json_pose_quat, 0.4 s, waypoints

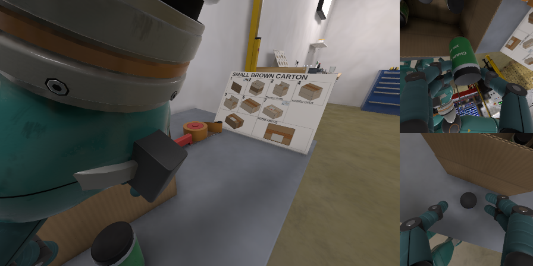R 292 102 945, 21 44 -87, 90 -44 0, 65, tips 0 -42 145, 12 41 147, -12 40 146. L 436 156 1077, -4 -61 -79, 78 -52 36, 43, tips 0 30 145, 12 -31 147, -12 -29 147. Base. Head 0 26. Camera 200 0 1074, 90 0 -44, 0 -100 0
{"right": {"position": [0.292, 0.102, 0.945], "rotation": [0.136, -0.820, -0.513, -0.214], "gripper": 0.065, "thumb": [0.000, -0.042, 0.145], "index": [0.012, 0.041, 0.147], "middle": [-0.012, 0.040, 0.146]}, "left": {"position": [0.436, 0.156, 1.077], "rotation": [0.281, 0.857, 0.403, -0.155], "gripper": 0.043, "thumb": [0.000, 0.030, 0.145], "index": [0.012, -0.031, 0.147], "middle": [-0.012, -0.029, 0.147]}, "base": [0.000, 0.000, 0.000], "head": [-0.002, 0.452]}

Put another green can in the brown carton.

{"right": {"position": [0.296, 0.111, 0.873], "rotation": [0.136, -0.821, -0.513, -0.212], "gripper": 0.066, "middle": [-0.012, 0.041, 0.147]}, "left": {"position": [0.430, 0.141, 0.957], "rotation": [0.280, 0.859, 0.398, -0.158], "gripper": 0.029, "thumb": [0.000, 0.013, 0.141], "index": [0.012, -0.016, 0.143], "middle": [-0.012, -0.018, 0.144]}}
